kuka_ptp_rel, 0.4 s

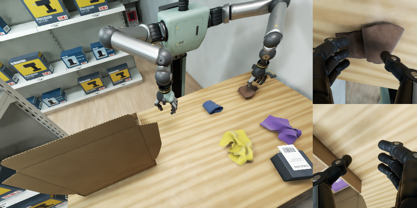R joints 126 52 -128 108 -76 18 81, 502 -331 185, 0 0 -100, 50 87 0, 45, tips 0 -32 145, 23 31 147, 0 31 147, -23 30 147. L joints 110 51 -123 109 -75 3 -121, 491 329 95, 0 10 -100, 7 -99 -10, 53, tips 0 36 145, 23 -34 147, 0 -34 147, -23 -35 147. Torso joints 734. Base. Camera 983 -494 805, -65 15 -74, 35 93 -12

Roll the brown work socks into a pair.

R: PTP_REL {A1 -0.03, A2 -0.01, A3 -0.02, A4 -0.08, A5 0.02, A6 0.01, A7 -0.07}
R: GRIP(44.8)
L: PTP_REL {A1 -1.39, A2 -3.07, A3 0.38, A4 0.38, A5 -0.31, A6 -1.04, A7 3.41}
L: GRIP(55.3)
L: SET_index({index_x 0.0, index_y -1.7, index_z 0.0})
L: SET_middle({middle_x 0.0, middle_y -1.7, middle_z 0.0})
